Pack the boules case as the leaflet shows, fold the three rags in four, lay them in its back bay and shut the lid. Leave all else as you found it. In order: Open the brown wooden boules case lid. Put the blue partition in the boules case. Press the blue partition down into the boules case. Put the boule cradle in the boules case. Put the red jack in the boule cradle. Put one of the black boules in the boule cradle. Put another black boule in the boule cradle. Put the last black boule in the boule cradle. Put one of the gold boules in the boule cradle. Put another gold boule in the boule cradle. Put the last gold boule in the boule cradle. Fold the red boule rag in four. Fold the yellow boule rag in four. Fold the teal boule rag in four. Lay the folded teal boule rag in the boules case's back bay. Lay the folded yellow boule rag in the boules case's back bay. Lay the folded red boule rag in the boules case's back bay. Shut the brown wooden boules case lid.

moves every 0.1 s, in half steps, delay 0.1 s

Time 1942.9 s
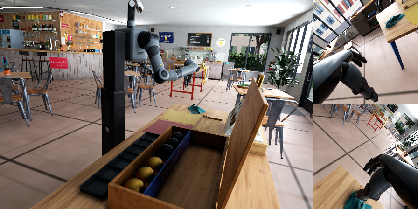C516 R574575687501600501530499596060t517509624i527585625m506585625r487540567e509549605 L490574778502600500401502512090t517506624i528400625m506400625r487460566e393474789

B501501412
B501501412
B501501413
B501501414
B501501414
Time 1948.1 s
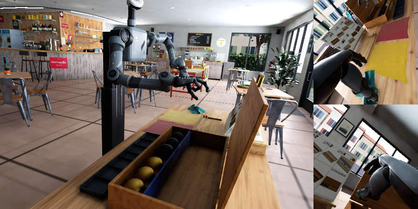C516 R564565514558577472564436458060t517509624i527585625m506585625r487540567e440548570 L561574677501600499462502592090t517506624i528400625m506400625r487460566e523474767

R477596489510494556500e522482473
R479566495505480554500e521476465
R482540498502472548500e520470461
R482524504500464542500e519466459
R482516509501458538500e518464462
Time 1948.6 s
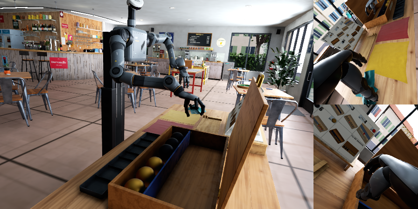C516 R558586512518597482591476466060t517509624i527585625m506585625r487540567e445541562 L562574677501600499462502592090t517506624i528400625m506400625r487460566e523474767

R482510515503454533500e517464464
R482502521506452528500e515464465
R483494523508450523500e514464467
R484488525508450516500e513466472
R484484525509452512500e510468475
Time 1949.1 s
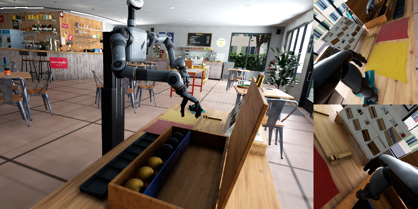C516 R553588517499599488600502508060t517509624i527585625m506585625r487540567e449532553 L561574677501600499462502592090t517506624i528400625m506400625r487460566e523474767

R486480526509454507500e509470478
R488476526510458505500e510472480
R489476523509460501500e508474482
R490476520508464499500e507476485
R491478516508470497500e506480487
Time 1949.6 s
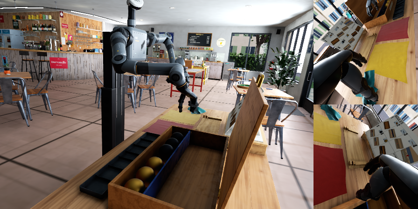C516 R549582524498600494588505547060t517509624i527585625m506585625r487540567e450525548 L561574677501600499462502592090t517506624i528400625m506400625r487460566e523474767

R495478515508474497500e505482490
R494482513505478496500e505486492
R495486510505484496500e502490495
R498490507504488499500e503492497
R499494503502494499500
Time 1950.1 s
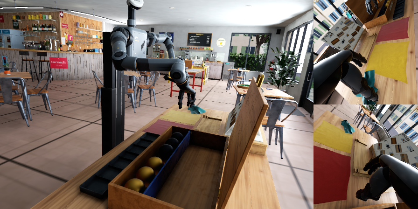C516 R548577528502600499576499565060t517509624i527585625m506585625r487540567e451522546 L561574677501600499462502592090t517506624i528400625m506400625r487460566e523474767

hold
hold
L499500498i500501500m500501500
L500500483500502500500t500499500
R498500501t500501500i500499500m500499500 L502502465500504500500t500498500i500503500m500503500
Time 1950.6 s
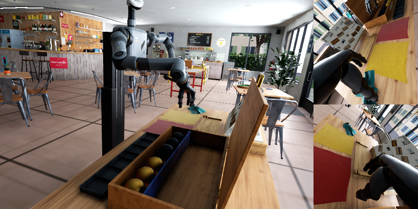C516 R548577528502600500575499566060t517509624i527585625m506585625r487540567e451522546 L561574677501600499462502592089t517506624i528401625m506400625r487460566e524474766

Rt500503500i500498500m500498500 L502504442500506500500t500497501m500502500
Rt500501500 L502506423500508500500t500488502i500506501m500506500r500500498
R502500499t500503500i500498500m500498500 L503504408500508500500t500497499i500502500m500503500r500500501
Rt500509499i500495500m500495499r500500497 L503504403500508500500t500500499i500504500m500504500r500500501
Rt500501500i500499500m500499500r500501500 L501504402500510500500t500503498
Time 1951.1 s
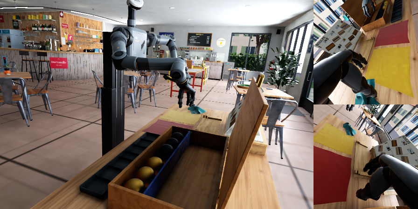C516 R548577528502600500575499566055t517511624i527583625m506583625r487540567e451522546 L562576658501600499468501595076t517498625i528406625m506406625r487460566e537482754

Rt500505500i500496500m500496500r500500499 L501502404499510498500t500498499i500504500m500505500e549522429
R498500501t500497500i500501500m500501500r500500502 L503500403499510498500t500496500
Rt500499500i500499500m500499500 L506498404500510500500t500495501
Rr500500501 L506496404500510500500t501483500i499508500m500508499r500500498
Rm500500501 L504498405499510498500t500496500i500504500m500505500r500500499
